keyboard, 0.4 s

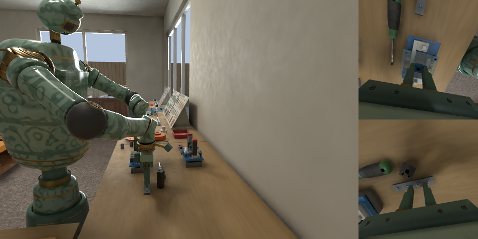R -122 395 781, 0 100 0, 16 0 -99, 24. L -182 347 978, 0 100 0, -99 0 -15, 19. Base. Camera 1216, 0 20 98, 100 -1 0

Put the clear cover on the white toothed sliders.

L> a3 f5 w3 q1 x11
